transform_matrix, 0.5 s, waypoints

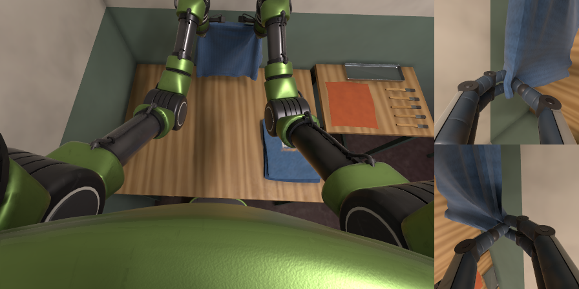R 803 -105 425, 77 0 -64, 64 1 77, 0, tips 0 -6 144, 12 5 147, -12 3 146. L 803 108 419, 76 0 -65, -65 0 -76, 2, tips 0 12 147, 12 -7 148, -12 -7 147. Base. Camera 92 7 980, 34 2 -94, 7 -100 0
right matrix: -0.003 0.641 0.767 0.803 1.000 0.005 0.000 -0.105 -0.004 0.767 -0.641 0.425; gripper: 0.000; thumb: 0.000 -0.006 0.144; index: 0.012 0.005 0.147; middle: -0.012 0.003 0.146
left matrix: -0.001 -0.646 0.763 0.803 -1.000 -0.001 -0.002 0.108 0.002 -0.763 -0.646 0.419; gripper: 0.002; thumb: 0.000 0.012 0.147; index: 0.012 -0.007 0.148; middle: -0.012 -0.007 0.147
base: 0.000 0.000 0.000

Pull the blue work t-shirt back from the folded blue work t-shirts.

right matrix: -0.003 0.641 0.768 0.803 1.000 0.003 0.002 -0.105 -0.001 0.768 -0.641 0.425; thumb: 0.000 0.019 0.130; index: 0.012 -0.016 0.136; middle: -0.012 -0.016 0.136
left matrix: -0.001 -0.646 0.763 0.803 -1.000 0.000 0.000 0.108 0.000 -0.763 -0.646 0.419; gripper: 0.000; thumb: 0.000 -0.019 0.129; index: 0.012 0.018 0.135; middle: -0.012 0.015 0.135
base: 0.030 0.060 0.035
